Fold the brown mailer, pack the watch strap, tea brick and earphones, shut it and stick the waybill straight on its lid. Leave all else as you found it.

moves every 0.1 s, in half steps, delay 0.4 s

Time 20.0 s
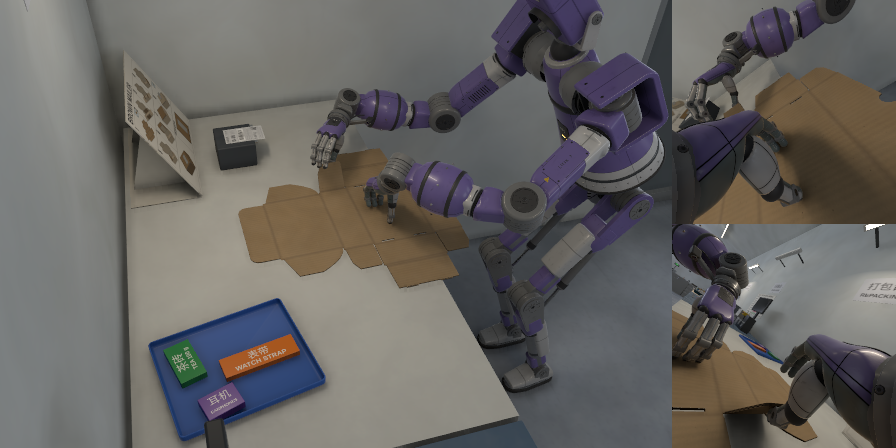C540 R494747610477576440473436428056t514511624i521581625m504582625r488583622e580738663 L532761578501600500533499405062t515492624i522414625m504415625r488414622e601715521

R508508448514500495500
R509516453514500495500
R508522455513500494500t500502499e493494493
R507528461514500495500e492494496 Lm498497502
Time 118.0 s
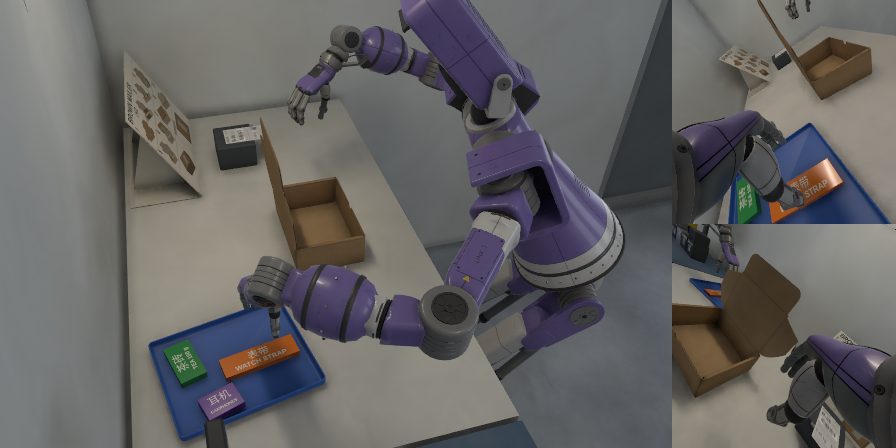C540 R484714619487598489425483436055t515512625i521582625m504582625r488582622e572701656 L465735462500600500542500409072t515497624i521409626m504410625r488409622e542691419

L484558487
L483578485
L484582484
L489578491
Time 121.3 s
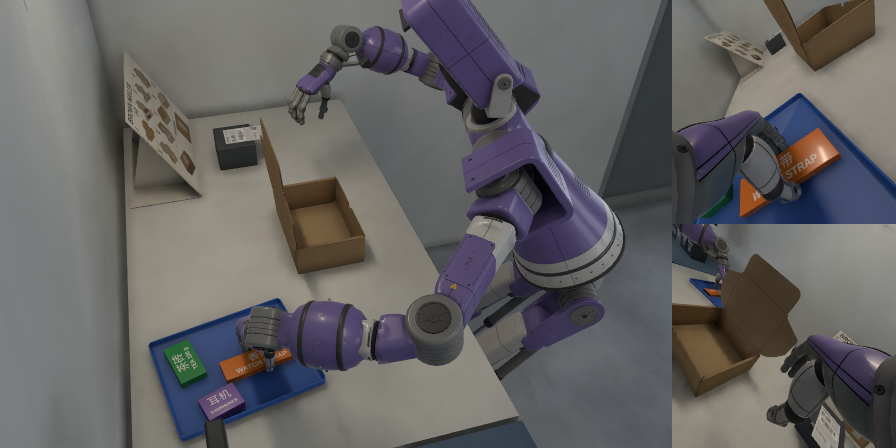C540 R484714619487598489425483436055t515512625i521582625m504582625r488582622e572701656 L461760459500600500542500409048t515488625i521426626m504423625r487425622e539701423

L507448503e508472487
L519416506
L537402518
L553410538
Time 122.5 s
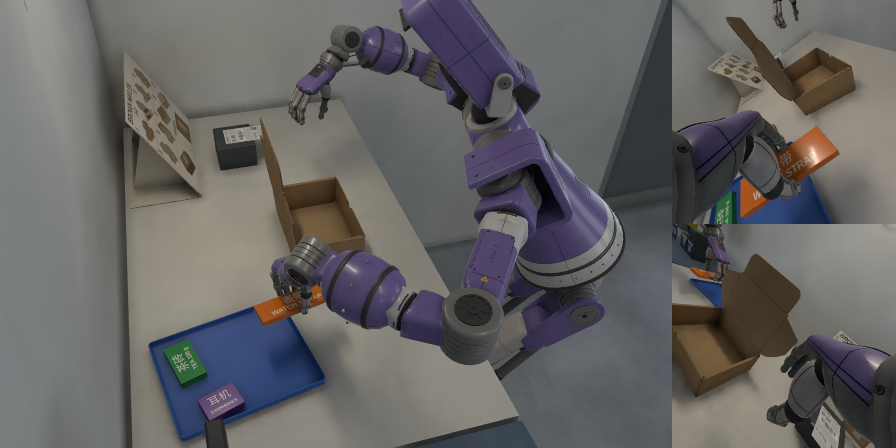C540 R484714619487598489425483436055t515512625i521582625m504582625r488582622e572700656 L482734477500600499543500410044t516485624i521426625m504426625r488426621e550689415

L522496553502460499500
L519496552502460499500e470510513
L518496551500460500500
L515496550500460500500t500470493m501507499r500504500
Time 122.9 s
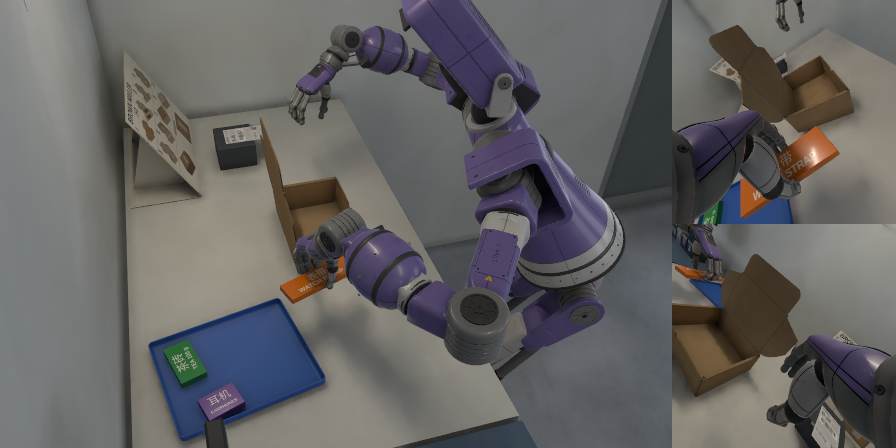C540 R484714619487598489425483436055t515512625i521582625m504582625r488582622e572700656 L492732492500600500559500419044t516485624i521426625m504426625r488426621e552688414

L513498554502460499500
L510500554502460499500
L506500554500460500500
L502498555500458500500
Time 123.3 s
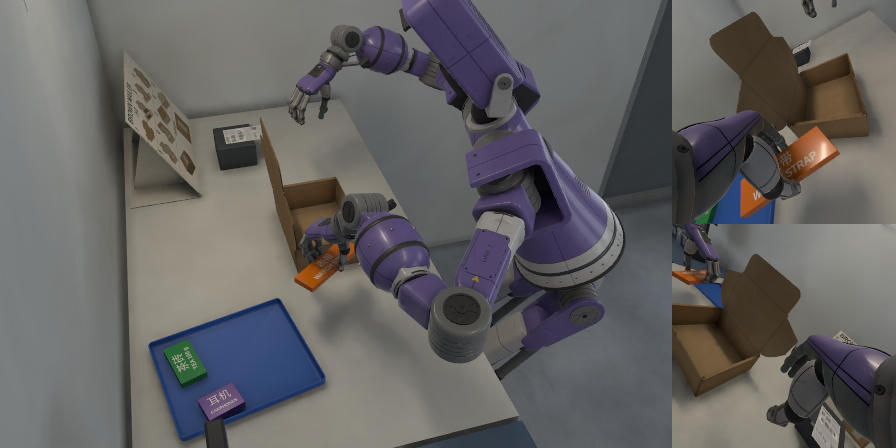C540 R484714619487598489425483436055t515512625i521582625m504582625r488582622e572700656 L496732502500600500579500439044t516485625i521426625m504426625r488426621e544692418

L497500556500458500500
L493502553500460500500e426524590
L492504552498460501500e433518596
L490502553498460501500e436502593
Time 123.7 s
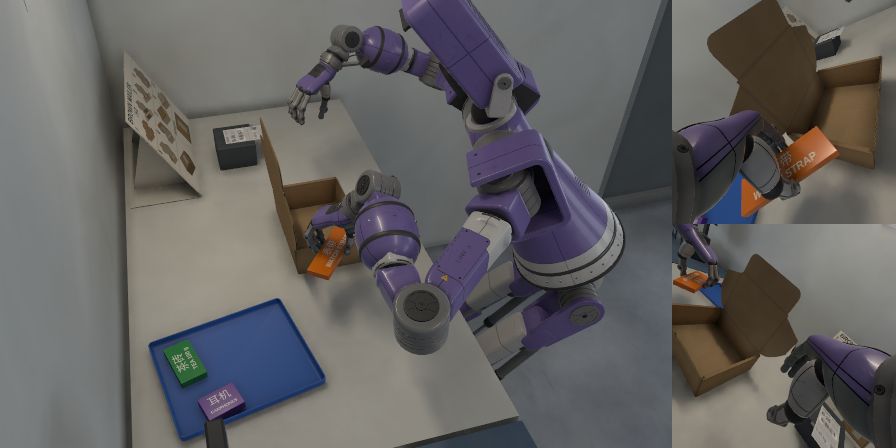C540 R484714619487598489425483436055t515512625i521582625m504582625r488582622e572700656 L498731513500600501593500464044t515485624i521426625m504426625r487426622e529700430

L492502555500460500500e442482592
L490502556500460500500e447468588
L488504560500462500500e453462594
L484504567500466500500e459460595
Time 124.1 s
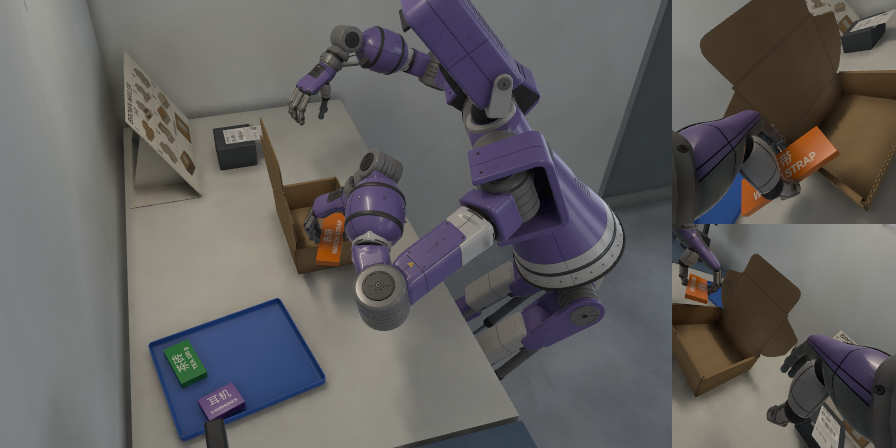C540 R484714619487598489425483436055t515512625i521582625m504582625r488582622e572701656 L496732523500600500599500489044t515485624i521426625m504426625r487426622e519703444

L481504581500476500500e465450600
L478504601e471440605
L479524603e481440599
L484554586t503470493i500519496m500508498r500505499e491460582
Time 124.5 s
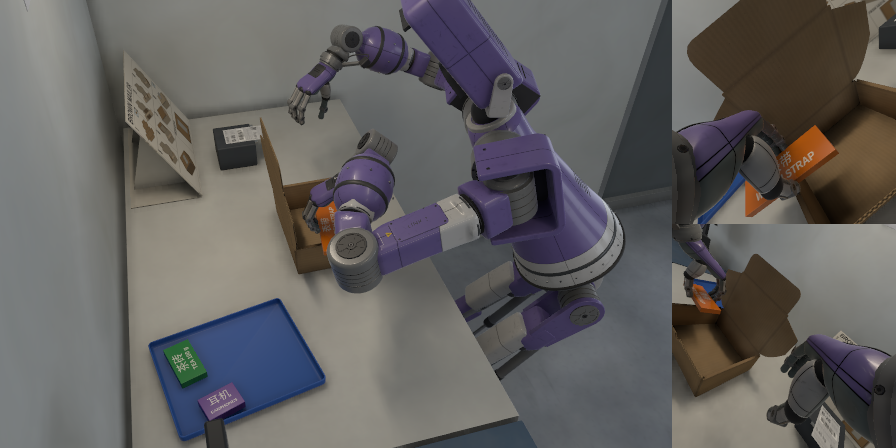C540 R484714619487598489425483436055t515512625i521582625m504582625r488582622e572700656 L494733534500600500599500516044t515485624i521426625m504426625r488427622e508698462

L490584553e500500556
L493606525e505538528
L495596503
L498562497
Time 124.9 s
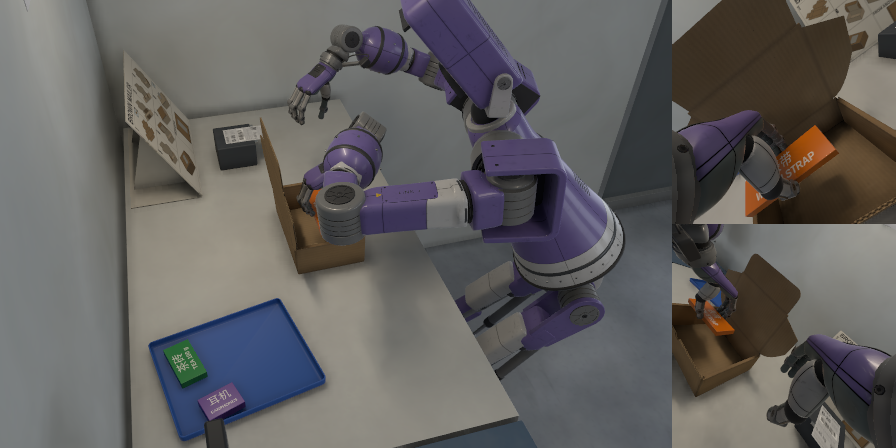C540 R484714619487598489425483436055t515512625i521582625m504582625r488582622e572700656 L490736554500600500597500524044t515485624i521426625m504425625r488427622e502687483

L501538497
L500528500
L501522502
L501510502
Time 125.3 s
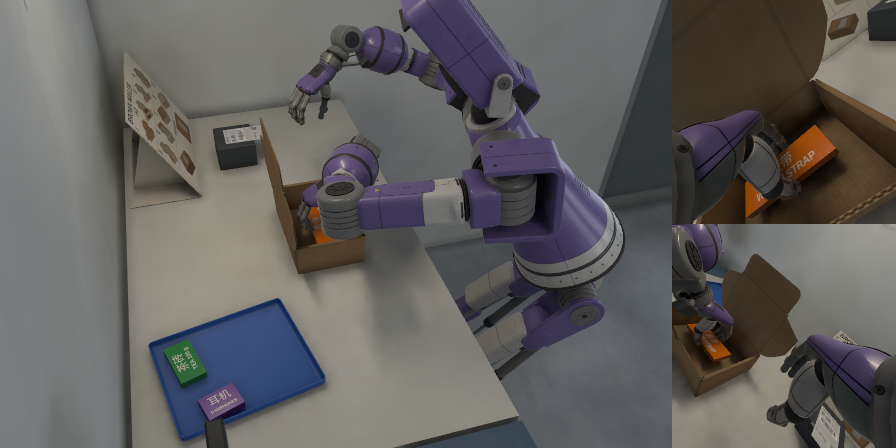C540 R484714619487598489425483436055t515512625i521582625m504582625r488582622e572700656 L489756558500600500597500523044t516485625i521426626m504426625r487428622e503693491

hold
hold
Lt501477495i500514497m500506498r500502500
L500502500t500492499i500505499m500502499r500501500
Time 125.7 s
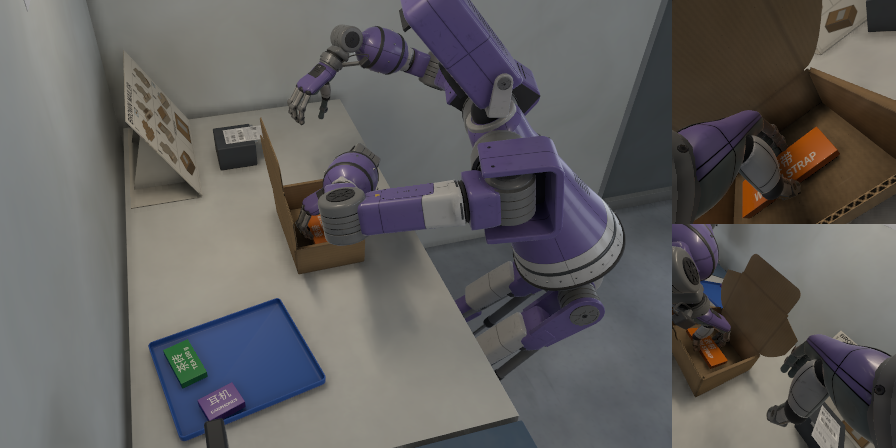C540 R484714619487598489425483436055t515512625i521582625m504582625r488582622e572700656 L489760559500600500597500523044t516485625i521426626m504426625r487428621e503695491

Lt500501500i500499500m500499500r500499500
Lt500501500i500498500m500498500r500499500
Lt500501500i500498500m500498500r500498500
Lt500501500i500498500m500497500r500498500
Lt500504500i500494500m500494500r500493500
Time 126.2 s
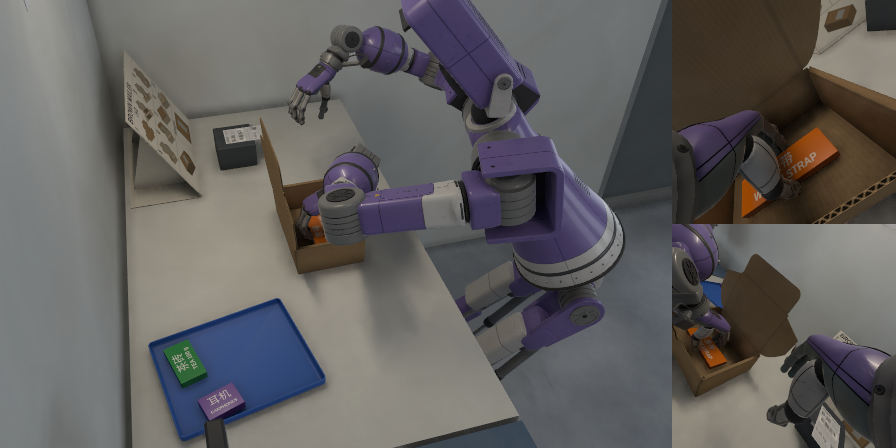C540 R484714619487598489425483436055t515512625i521582625m504582625r488582622e572701656 L489760559500600500597500523046t516487625i521426626m504426625r487427621e503696491

Lt500508500i500489500m500489500r500488500
Li500489500m500490500r500488500
Lt499504500r500492500
hold
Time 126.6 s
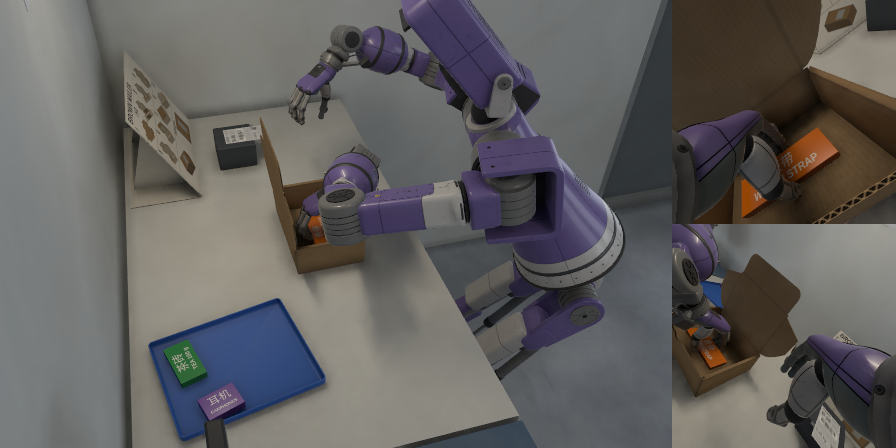C540 R484714619487598489425483436055t515512625i521582625m504582625r488582622e572700656 L489760559500600500597500523050t516489625i521423626m504423625r487425621e503696491

hold
Lt500499500
hold
L500498500
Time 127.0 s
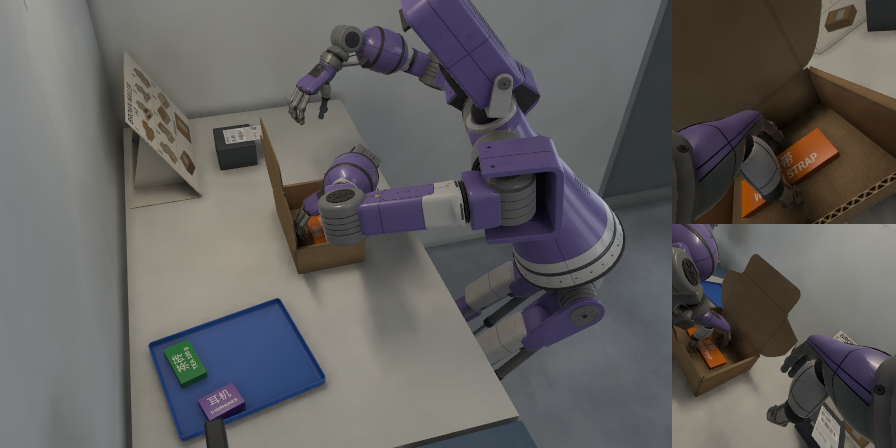C540 R484714619487598489425483436055t515512625i521582625m504582625r488582622e572700656 L489760559500600500597500523069t515496625i521411626m504412625r487412621e503696491

L500480500
L500456500
L502424499e492454496
L507404495e491442494
L513398481e493436483
L516410460e497428463
L517436430e502422440
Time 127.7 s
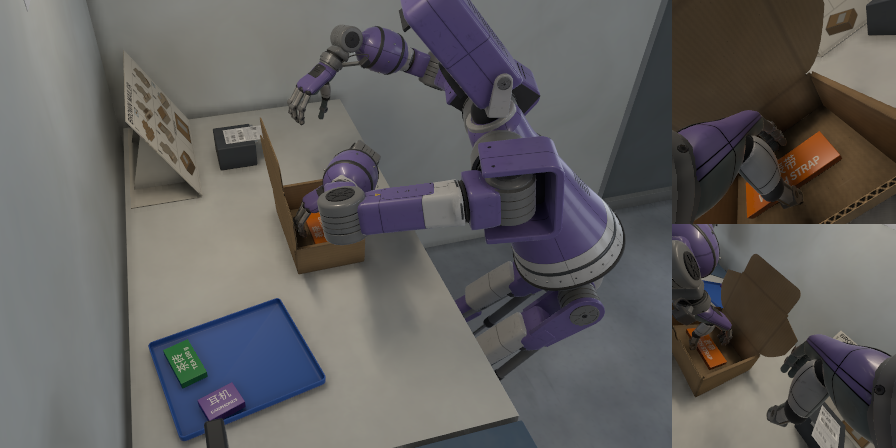C540 R484714619487598489425483436055t515512625i521582625m504582625r488582622e572701656 L489756559500600500597500523068t515495625i521411626m504412625r487412621e503694491

L520472406e509436418
L524492391e516464401
L525498382e526486390
L522500385e535498386
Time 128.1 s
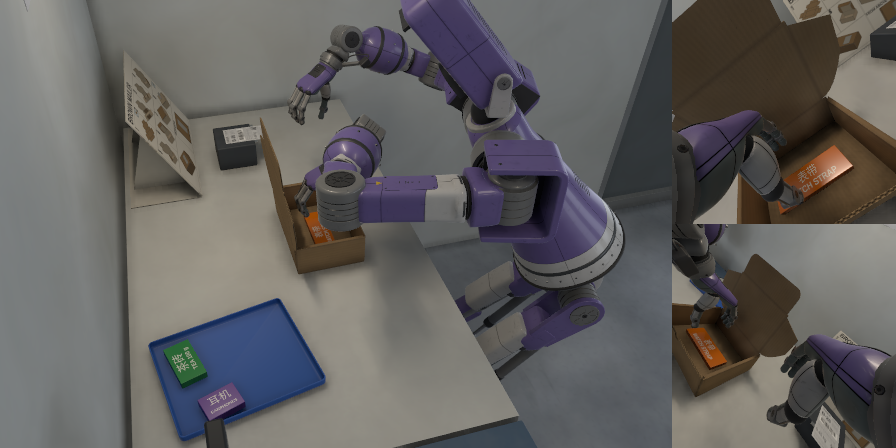C540 R484714619487598489425482436055t515512625i521582625m504582625r488582622e572700656 L491736555499600501597500523068t515495625i521411626m504412625r487411621e501681486

L516502387499498498500e544500382
L509502387499494498500e555500384
L504502390499492498500e565504394
L493500388497490499500e577504393
